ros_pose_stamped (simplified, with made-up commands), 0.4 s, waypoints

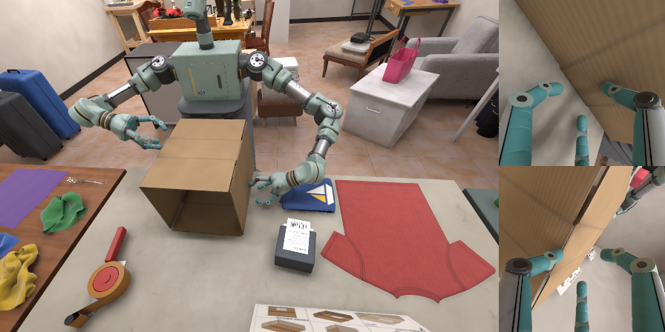R 458 -105 1105, 4 91 -42, 2 42 91, 63, tips 0 -39 147, 34 20 146, -34 20 146. L 467 224 839, -4 -85 -53, -2 -53 85, 64, tips 0 41 147, 34 -20 147, -34 -19 147. Base. Camera 1032 293 1561, -70 -11 -71, -9 99 -7
right_pose: {position: {x: 0.4577, y: -0.1051, z: 1.1051}, orientation: {x: 0.019, y: 0.842, z: 0.538, w: 0.011}}
right_gripper: {position: 0.0626}
right_thumb: {thumb_x: 0.0000, thumb_y: -0.0392, thumb_z: 0.1470}
right_index: {index_x: 0.0341, index_y: 0.0197, index_z: 0.1464}
right_middle: {middle_x: -0.0341, middle_y: 0.0197, middle_z: 0.1464}
left_pose: {position: {x: 0.4667, y: 0.2240, z: 0.8394}, orientation: {x: 0.873, y: -0.018, z: -0.011, w: 0.487}}
left_gripper: {position: 0.0642}
left_thumb: {thumb_x: 0.0000, thumb_y: 0.0410, thumb_z: 0.1467}
left_index: {index_x: 0.0344, index_y: -0.0200, index_z: 0.1466}
left_middle: {middle_x: -0.0345, middle_y: -0.0193, middle_z: 0.1466}
base: {forward: 0.0000, left: 0.0000, turn_left: 0.000}

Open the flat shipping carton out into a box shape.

right_pose: {position: {x: 0.4588, y: -0.0767, z: 1.1059}, orientation: {x: 0.019, y: 0.841, z: 0.540, w: 0.012}}
right_gripper: {position: 0.0641}
right_thumb: {thumb_x: 0.0000, thumb_y: -0.0411, thumb_z: 0.1470}
right_index: {index_x: 0.0344, index_y: 0.0199, index_z: 0.1464}
right_middle: {middle_x: -0.0344, middle_y: 0.0199, middle_z: 0.1464}
left_pose: {position: {x: 0.4666, y: 0.2227, z: 0.8386}, orientation: {x: 0.875, y: -0.018, z: -0.011, w: 0.484}}
left_gripper: {position: 0.0655}
left_thumb: {thumb_x: 0.0000, thumb_y: 0.0427, thumb_z: 0.1470}
left_index: {index_x: 0.0350, index_y: -0.0199, index_z: 0.1468}
left_middle: {middle_x: -0.0347, middle_y: -0.0196, middle_z: 0.1466}
base: {forward: 0.0000, left: -0.0001, turn_left: 0.000}
